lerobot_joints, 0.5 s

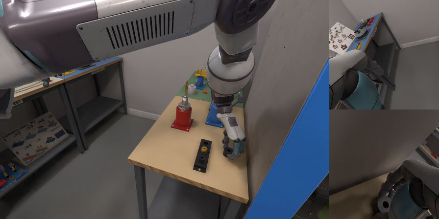R joints 13 108 -46 84 -70 73 -20, 238 -872 27, 0 0 -100, -100 1 0, 32, tips 22 31 153, 34 83 154, 9 85 154. L joints 132 19 -101 122 64 -85 106, 590 -117 272, 0 0 -100, -100 0 0, 119, tips 21 13 152, 30 -130 154, 6 -130 154. Torso joints 458. Base. Camera -214 -481 538, 84 -18 -51, -20 -98 2
{"right_j1.pos": 13.2, "right_j2.pos": 108.3, "right_j3.pos": -46.3, "right_j4.pos": 83.9, "right_j5.pos": -70.3, "right_j6.pos": 72.6, "right_j7.pos": -19.8, "right_grip.pos": 27, "right_thumb_x.pos": 21.6, "right_thumb_y.pos": 31.5, "right_thumb_z.pos": 152.8, "right_index_x.pos": 33.7, "right_index_y.pos": 83.2, "right_index_z.pos": 154.3, "right_middle_x.pos": 8.9, "right_middle_y.pos": 85.1, "right_middle_z.pos": 153.9, "left_j1.pos": 132.1, "left_j2.pos": 19.2, "left_j3.pos": -101.4, "left_j4.pos": 121.8, "left_j5.pos": 64.1, "left_j6.pos": -85.4, "left_j7.pos": 105.6, "left_grip.pos": 100, "left_thumb_x.pos": 21.4, "left_thumb_y.pos": 13.5, "left_thumb_z.pos": 151.9, "left_index_x.pos": 29.9, "left_index_y.pos": -129.6, "left_index_z.pos": 153.6, "left_middle_x.pos": 5.8, "left_middle_y.pos": -130.1, "left_middle_z.pos": 154.5, "t1.pos": 458.1, "forward.pos": 0.0, "left.pos": 0.0, "turn_left.pos": 0.0}

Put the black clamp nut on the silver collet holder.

{"right_j1.pos": 14.7, "right_j2.pos": 113.2, "right_j3.pos": -46.9, "right_j4.pos": 87.8, "right_j5.pos": -69.6, "right_j6.pos": 73.0, "right_j7.pos": -21.6, "right_grip.pos": 14, "right_thumb_x.pos": 23.6, "right_thumb_y.pos": 57.7, "right_thumb_z.pos": 144.8, "right_index_x.pos": 32.4, "right_index_y.pos": 69.0, "right_index_z.pos": 150.6, "right_middle_x.pos": 7.9, "right_middle_y.pos": 72.1, "right_middle_z.pos": 149.9, "left_j1.pos": 132.1, "left_j2.pos": 19.3, "left_j3.pos": -101.4, "left_j4.pos": 121.9, "left_j5.pos": 64.1, "left_j6.pos": -85.3, "left_j7.pos": 105.6, "left_grip.pos": 100, "left_thumb_x.pos": 21.4, "left_thumb_y.pos": 13.5, "left_thumb_z.pos": 151.9, "left_index_x.pos": 29.9, "left_index_y.pos": -129.6, "left_index_z.pos": 153.6, "left_middle_x.pos": 5.8, "left_middle_y.pos": -130.1, "left_middle_z.pos": 154.5, "t1.pos": 458.1, "forward.pos": 0.0, "left.pos": 0.0, "turn_left.pos": 0.0}
